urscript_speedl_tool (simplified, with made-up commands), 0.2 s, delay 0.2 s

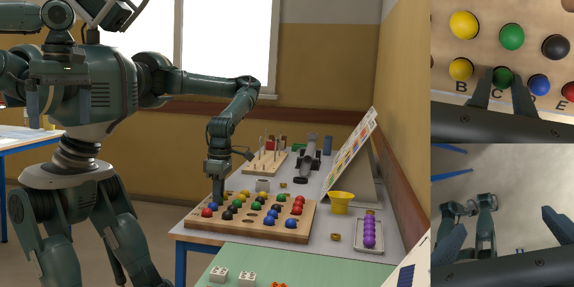R -313 129 953, 0 100 0, -59 0 -81, 110. L 23 388 1306, 0 100 0, -28 0 -96, 27. Base. Camera 431, 1 17 99, 100 -4 0

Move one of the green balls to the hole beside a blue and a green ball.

right: speedl(in_tool([0.000, 0.000, 0.000, 0.00, 0.00, 0.00]), a=5)
right: rq_move(0)
left: speedl(in_tool([-0.003, 0.000, 0.005, 0.01, -0.01, 0.01]), a=5)
left: rq_move(157)
set_base([0.000, 0.000, 0.00])
